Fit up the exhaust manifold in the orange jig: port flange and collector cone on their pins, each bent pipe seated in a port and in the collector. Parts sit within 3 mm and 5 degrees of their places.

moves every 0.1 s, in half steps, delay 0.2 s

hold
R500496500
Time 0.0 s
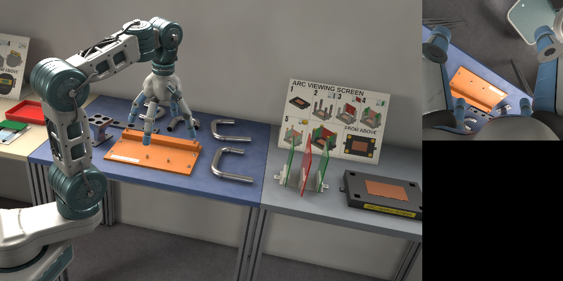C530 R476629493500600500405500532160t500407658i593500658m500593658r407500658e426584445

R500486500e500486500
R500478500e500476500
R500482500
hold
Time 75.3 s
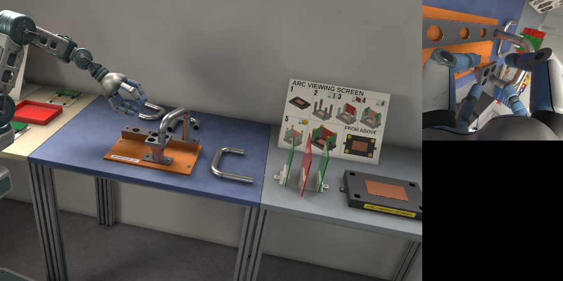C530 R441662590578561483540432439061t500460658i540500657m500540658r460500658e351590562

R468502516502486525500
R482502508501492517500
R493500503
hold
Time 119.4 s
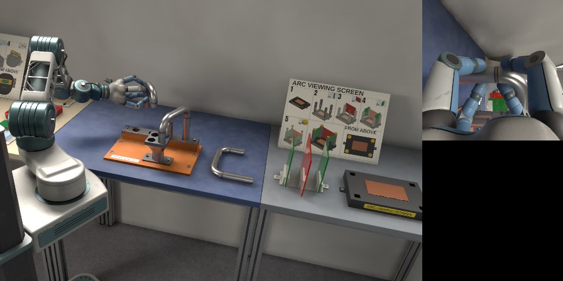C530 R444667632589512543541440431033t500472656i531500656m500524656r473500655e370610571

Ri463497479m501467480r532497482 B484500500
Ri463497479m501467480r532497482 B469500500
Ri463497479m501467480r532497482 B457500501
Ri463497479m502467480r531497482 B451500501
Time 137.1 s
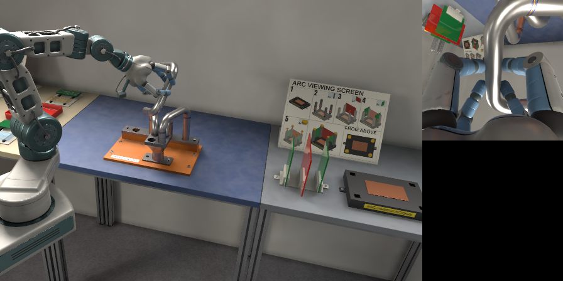C530 R470629563577553535480468593036t500473656i529500657m500529657r473500656e370583491

R451544532453472453500m498463477r534501480e491488539
R455548533453474453500i462501476m498463477r534501480e489486570
R456554535452478451500m498463477r534501480e494496595
R460554533452480451500m498463477
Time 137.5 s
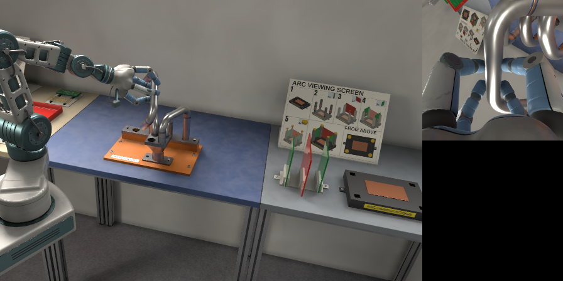C530 R459636569584537539454511588036t500474656i529500657m500529657r473500656e367582493

R466552532457484456500m498463477r534501480e495530607
R472542530464488463500m498463477
R479530518475494474500m498463477
R490518511484496483500m498463477
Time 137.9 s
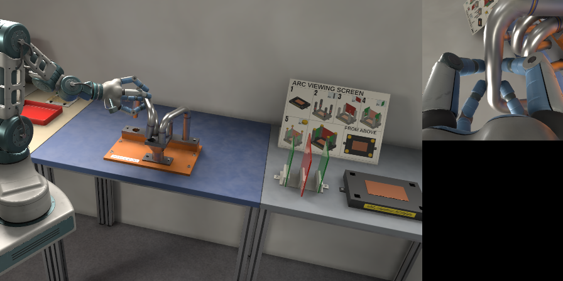C530 R451647576588520543454556569036t500474656i529500657m500529656r473500656e366584514

Rm498463477
Rm498463477
Rm498463477r533501480
R502500499m498463477r533501480
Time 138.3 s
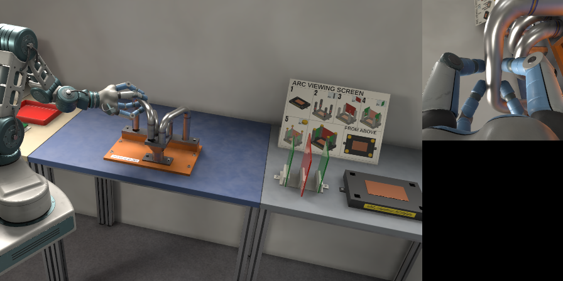C530 R448652579589513544461571559036t500474656i529500657m500529656r473500656e366590525

R502500499500500500500m498463477r533501480
Rm498463477r533501480
Rm498463477r533501480
R500500500m498463477r533501480
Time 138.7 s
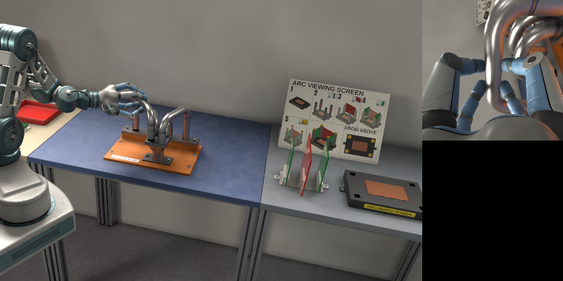C530 R448652579589513544461571559036t500474656i529500657m500529656r473500656e366590525

R500504500m498463477
R501508502501498497500m498463477
R501510502m498463477
R500510500i462501476m498463477
R499510498i462501476m498463477
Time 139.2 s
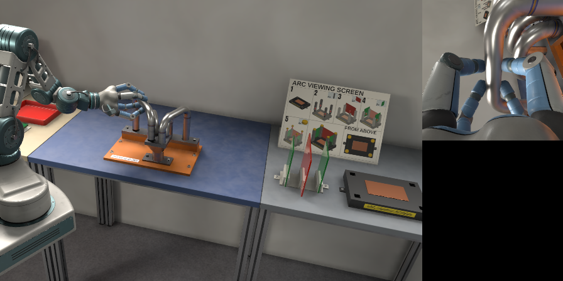C530 R448653579589513544461571559036t500474656i529500657m500529656r473500656e366591527

R502510499i462501476m498463477
R502508499i462501476m498463477
R502504499i462501476m498463477
R500502500i462501476m498463477
